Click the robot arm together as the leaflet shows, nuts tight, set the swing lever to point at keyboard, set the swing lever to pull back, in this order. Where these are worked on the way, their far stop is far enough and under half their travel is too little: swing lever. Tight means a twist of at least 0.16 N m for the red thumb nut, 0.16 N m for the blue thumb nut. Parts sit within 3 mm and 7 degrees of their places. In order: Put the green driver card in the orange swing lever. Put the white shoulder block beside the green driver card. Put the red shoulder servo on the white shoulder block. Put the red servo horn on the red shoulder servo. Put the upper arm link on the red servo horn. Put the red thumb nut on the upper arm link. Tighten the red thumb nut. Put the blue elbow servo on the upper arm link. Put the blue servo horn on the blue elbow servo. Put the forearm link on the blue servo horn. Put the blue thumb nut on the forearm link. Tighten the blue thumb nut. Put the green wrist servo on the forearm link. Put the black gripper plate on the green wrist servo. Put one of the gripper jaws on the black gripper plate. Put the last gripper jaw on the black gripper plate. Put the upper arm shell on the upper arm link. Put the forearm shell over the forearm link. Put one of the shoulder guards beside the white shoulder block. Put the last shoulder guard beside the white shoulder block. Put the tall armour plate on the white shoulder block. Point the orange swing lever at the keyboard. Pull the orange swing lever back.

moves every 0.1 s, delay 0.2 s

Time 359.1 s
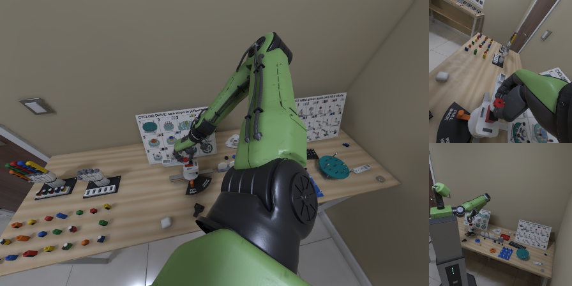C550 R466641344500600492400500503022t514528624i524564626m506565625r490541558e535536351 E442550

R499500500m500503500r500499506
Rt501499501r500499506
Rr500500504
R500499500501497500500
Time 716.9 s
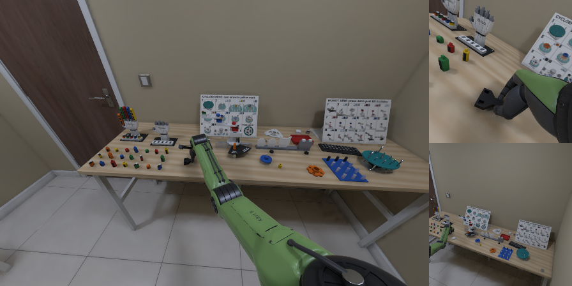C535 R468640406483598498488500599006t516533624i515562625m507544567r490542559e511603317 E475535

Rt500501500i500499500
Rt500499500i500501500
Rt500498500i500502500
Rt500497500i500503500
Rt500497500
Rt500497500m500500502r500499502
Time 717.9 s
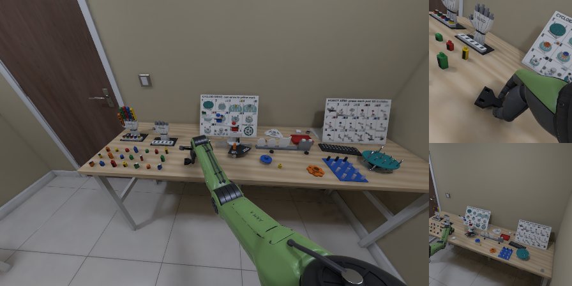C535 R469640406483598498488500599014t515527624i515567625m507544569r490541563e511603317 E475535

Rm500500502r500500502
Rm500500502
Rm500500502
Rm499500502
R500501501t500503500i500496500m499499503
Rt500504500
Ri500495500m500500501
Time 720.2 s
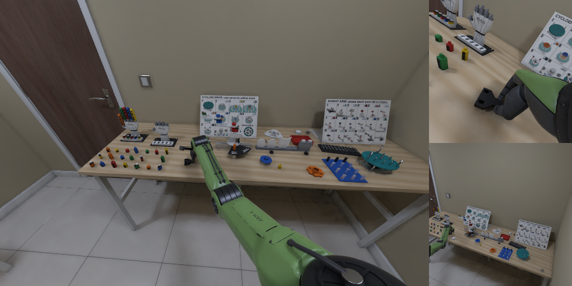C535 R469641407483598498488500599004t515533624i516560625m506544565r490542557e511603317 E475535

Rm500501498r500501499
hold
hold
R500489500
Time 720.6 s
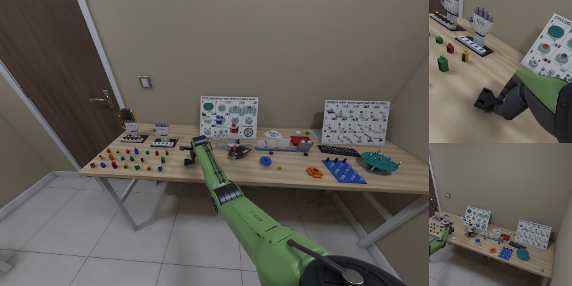C535 R469641407483598498488500599004t515533624i516560625m506545563r490542556e511603317 E475535

R501478501500501500500
R504466507500502500500
R508459512500502500500
R512454517501503500500
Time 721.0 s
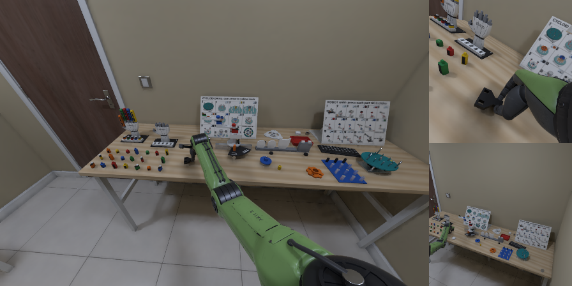C535 R469635407483598498489500599004t515533624i516560625m506545562r490543556e511601318 E475535

R515454518501504500500
R516452517501504500500
R516452515501504500500
R517451513501504500500
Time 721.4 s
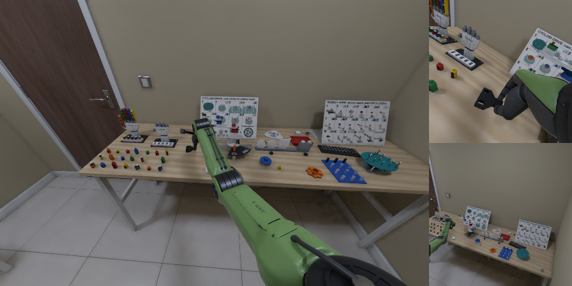C535 R474616414483598500494498600004t515533624i516560625m506545562r490543556e512589325 E475535

R517451511501504501500
R518451510501504501500
R519452508500504501500
R520451506500504501500
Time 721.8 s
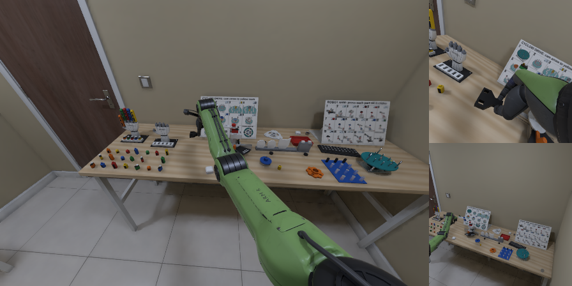C535 R481596419482598503499497600004t515533624i516560625m506545562r490543556e514575330 E475535

R521451504501504502500
R521451502501504502500
R521452500500504502500
R521455498500504502500
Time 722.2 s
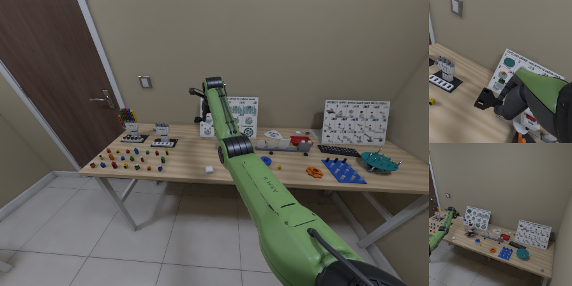C535 R489576422480598505505496600004t515533624i516560625m506545562r490543556e518561333 E475535

R518461497500504502500
R511476498
R504491499
R500500500
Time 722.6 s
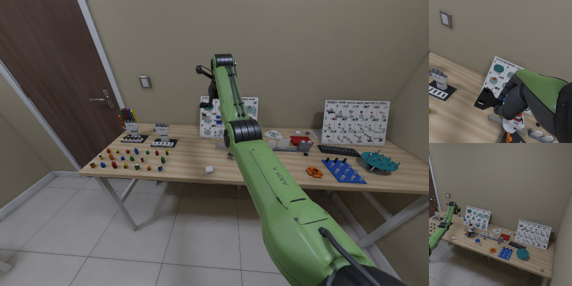C535 R497558421476597506511497599004t515533624i516560625m506545562r490543556e521550333 E475535

R499501500500500500500
R500500500 B501500500
B510500500
B525500500
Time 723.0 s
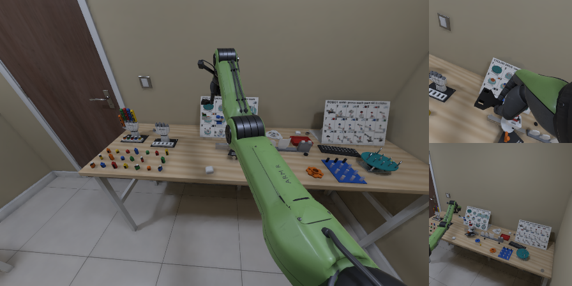C535 R497557421476597506511497599004t515533624i516560625m506545562r490543556e521550333 E475535

B540500500
B550500500
B551500501
B544500501
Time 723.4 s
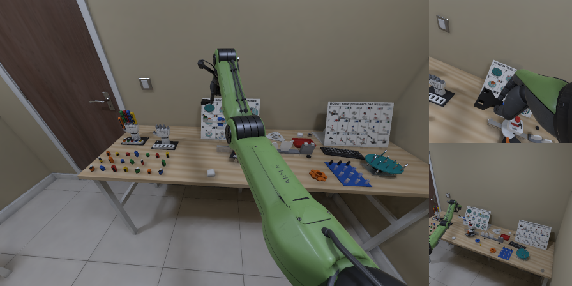C535 R497557421476597506511497599004t515533624i516560625m506545562r490543556e520550336 E475535

B530500500
hold
Rt505528488 B502500501
B499500502
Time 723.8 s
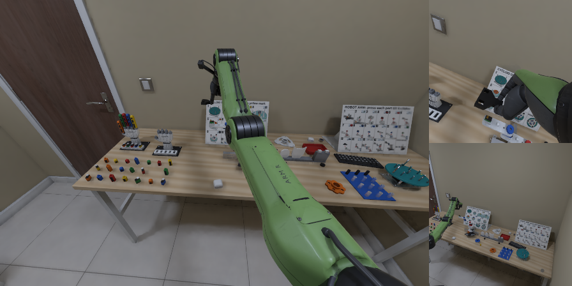C535 R497558421477597505511497599004t515533624i516560625m506545562r490543556e521550332 E475535

hold
hold
hold
hold
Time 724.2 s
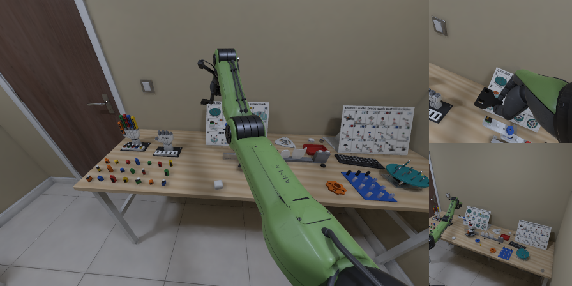C535 R497557421477597506511497599004t516533624i516559625m506545562r490543556e521550333 E475535

hold
hold
hold
hold
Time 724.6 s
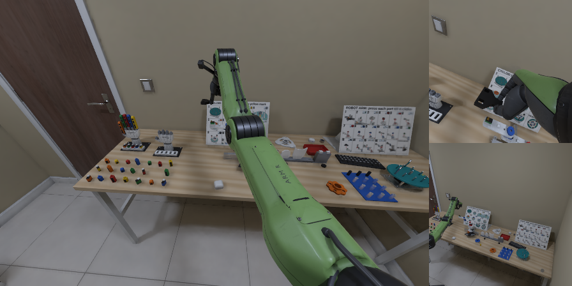C535 R497557421476597506511497599004t516533624i516559625m506545562r490543556e521550333 E475535

R500505499e500505500
R500513499e500513500
R500521500e500521500
R500524501e500524500
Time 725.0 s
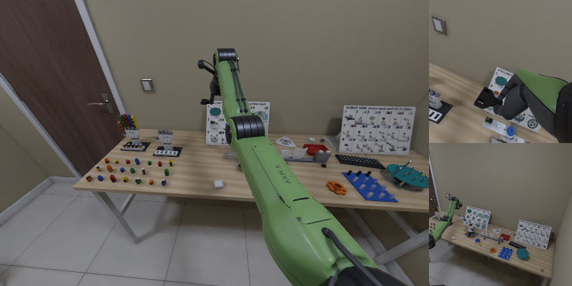C535 R497557421476597506511497599004t516533624i516559625m506545562r490543556e521551333 E475535

R500524500e500524500
R500518499e500519500
R500509499
hold
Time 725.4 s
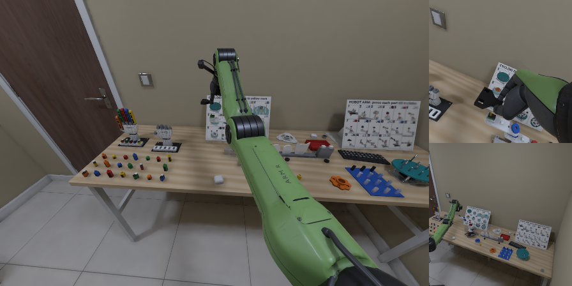C535 R497557421476597506511497599004t516533624i516559625m506545562r490543556e521551333 E475535

hold
hold
hold
R499510500500500499500
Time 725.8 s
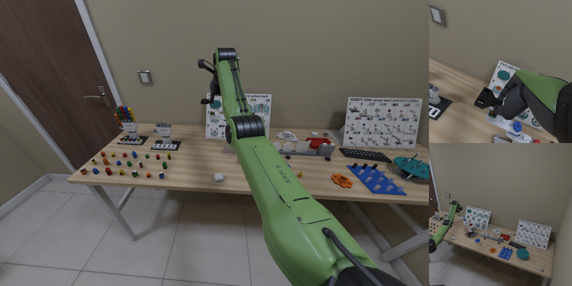C535 R497557421476597506511497599004t516533624i516559625m506545562r490543556e521550333 E475535

R498519500
R498522500499500499500
R499517500499500499500
R500510499500500499500
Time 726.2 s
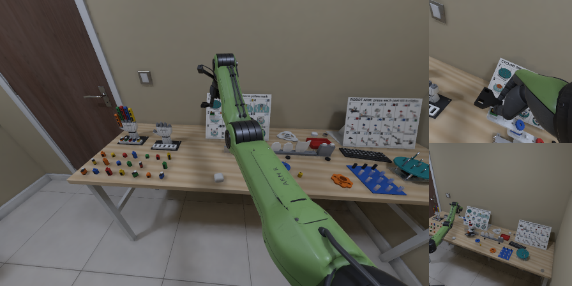C535 R497563421478597505511497599004t516533624i516559625m506545562r490543556e521556333 E475535

hold
hold
hold
R499498501500499499500
